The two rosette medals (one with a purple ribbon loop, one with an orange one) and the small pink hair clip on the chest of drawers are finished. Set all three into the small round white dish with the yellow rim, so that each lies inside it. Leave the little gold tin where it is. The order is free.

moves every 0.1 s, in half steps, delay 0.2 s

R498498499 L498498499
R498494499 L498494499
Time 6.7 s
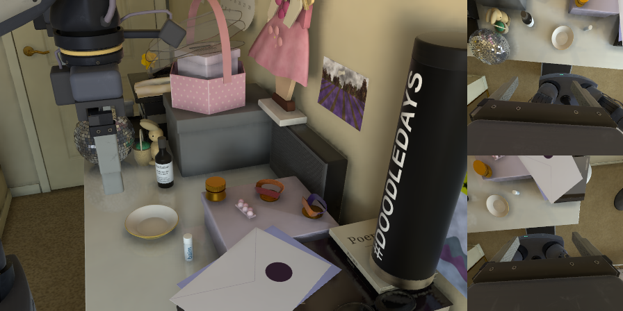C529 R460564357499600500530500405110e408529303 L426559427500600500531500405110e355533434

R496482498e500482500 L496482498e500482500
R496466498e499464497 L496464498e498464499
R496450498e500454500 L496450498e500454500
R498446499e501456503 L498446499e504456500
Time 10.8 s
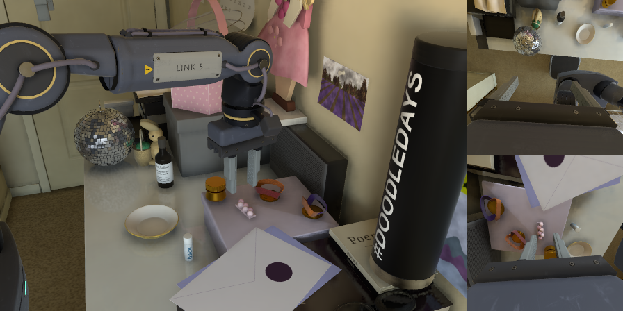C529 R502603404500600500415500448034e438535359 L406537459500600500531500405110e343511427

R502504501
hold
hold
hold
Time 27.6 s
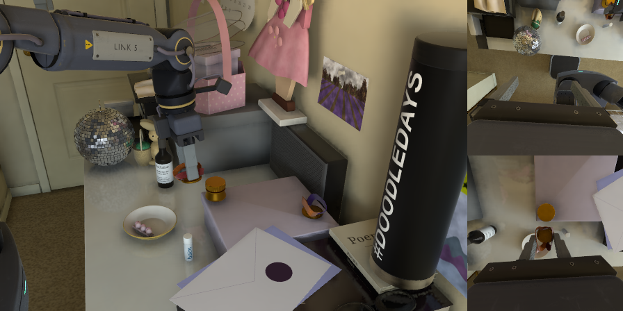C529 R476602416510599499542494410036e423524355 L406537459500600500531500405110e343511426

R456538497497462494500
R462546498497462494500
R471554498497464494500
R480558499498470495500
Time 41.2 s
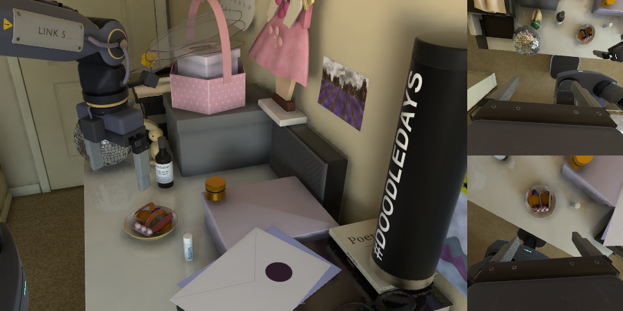C529 R448595400500600501581500441110e416511332 L406537459500600500531500405110e343511426

hold
R499498497
hold
hold
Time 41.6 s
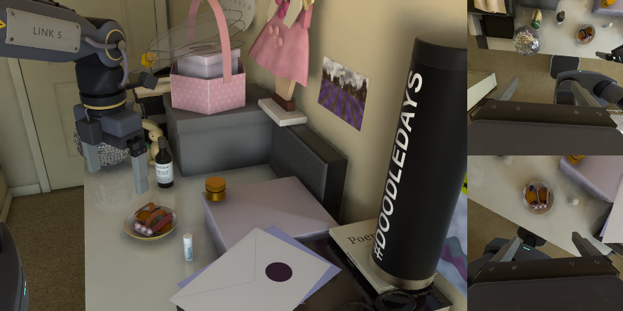C529 R448595398500600500581501441110e416510330 L406537459500600500531500405110e343511426

hold
hold
hold
hold
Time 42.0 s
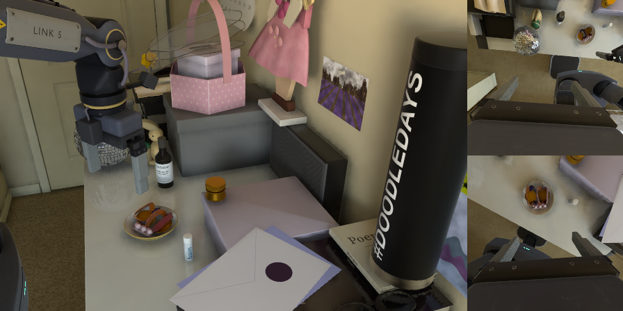C529 R448595398500600500581501441110e416510330 L406537459500600500531500405110e343511426

hold
hold
hold
hold
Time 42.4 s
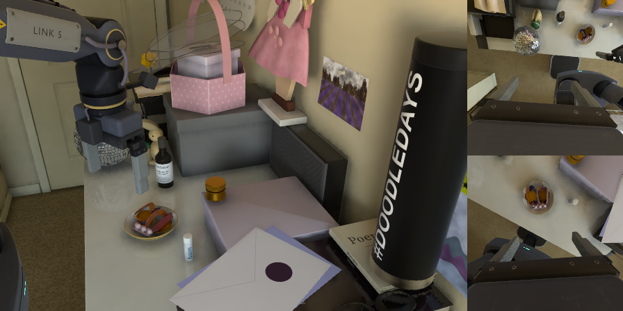C529 R448595398500600500581501441110e416510330 L406537459500600500531500405110e343511426

done
